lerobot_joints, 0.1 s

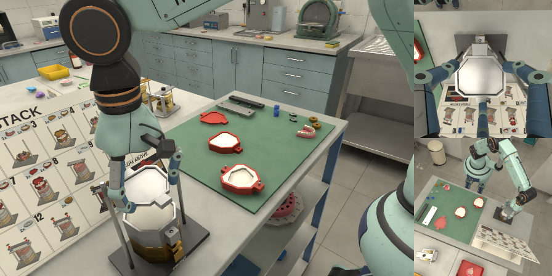R joints -51 29 76 -7 71 -7, 361 432 181, 1 -1 -100, 51 86 0, 92, tips 0 -51 146, 38 22 146, -59 33 148. Torso joints 280. Base. Camera 49 588 476, 59 -61 -53, -74 -67 -5
{"j1.pos": -50.9, "j2.pos": 29.2, "j3.pos": 75.8, "j4.pos": -6.9, "j5.pos": 70.5, "j6.pos": -6.5, "grip.pos": 65, "thumb_x.pos": 0.0, "thumb_y.pos": -51.2, "thumb_z.pos": 146.3, "index_x.pos": 38.3, "index_y.pos": 21.9, "index_z.pos": 146.0, "middle_x.pos": -58.6, "middle_y.pos": 33.4, "middle_z.pos": 147.8, "t1.pos": 280.0, "forward.pos": 0.0, "left.pos": 0.0, "turn_left.pos": 0.0}

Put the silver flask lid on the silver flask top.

{"j1.pos": -50.4, "j2.pos": 30.4, "j3.pos": 79.2, "j4.pos": -6.9, "j5.pos": 65.6, "j6.pos": -6.5, "grip.pos": 55, "thumb_x.pos": 0.0, "thumb_y.pos": -20.3, "thumb_z.pos": 139.8, "index_x.pos": -3.6, "index_y.pos": 2.6, "index_z.pos": 128.0, "middle_x.pos": -9.7, "middle_y.pos": 7.7, "middle_z.pos": 139.9, "t1.pos": 280.0, "forward.pos": -0.2, "left.pos": 0.0, "turn_left.pos": 0.0}
